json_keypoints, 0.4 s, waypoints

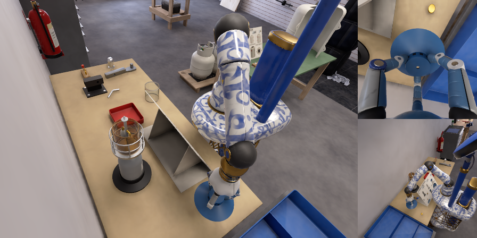R 330 384 205, 0 -1 -100, 0 100 -1, 49, tips 0 -31 146, 28 17 146, -29 17 146. Base. Camera 616 558 839, -35 -61 -71, -91 40 10
{"arm": {"points": [330.1, 384.5, 325.1, 329.8, 349.6, 205.2, 329.5, 418.2, 204.9], "thumb": [0.0, -30.9, 146.2], "index": [28.1, 16.6, 146.2], "middle": [-28.8, 16.8, 146.2]}, "base": [0.0, 0.0, 0.000]}

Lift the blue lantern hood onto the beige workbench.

{"arm": {"points": [328.6, 384.4, 210.6, 328.5, 357.3, 90.7, 328.3, 410.9, 90.6], "thumb": [0.0, -16.6, 141.4], "index": [9.2, 6.1, 138.7], "middle": [-8.8, 4.8, 138.2]}, "base": [0.2, 0.3, 0.000]}
